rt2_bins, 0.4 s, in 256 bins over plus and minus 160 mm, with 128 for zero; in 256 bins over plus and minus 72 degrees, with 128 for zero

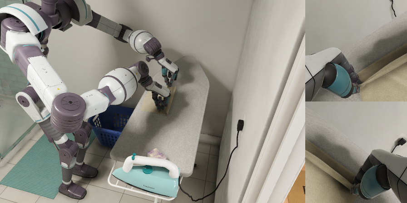R 657 -9 912, 0 0 -100, 99 12 0, 0, tips 22 49 154, 26 67 156, 9 55 78. L 648 240 912, 1 -1 -100, -100 -2 -1, 0, tips 17 -50 153, 28 -64 155, 9 -56 79. Camera 911 -1093 1755, -22 78 -59, 96 28 1

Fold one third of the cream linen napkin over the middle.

0 127 128 122 128 128 128 255 128 128 128 128 128 128 128 128 128 127 128 122 129 129 128 255 128 128 128 128 128 128 128 128 128
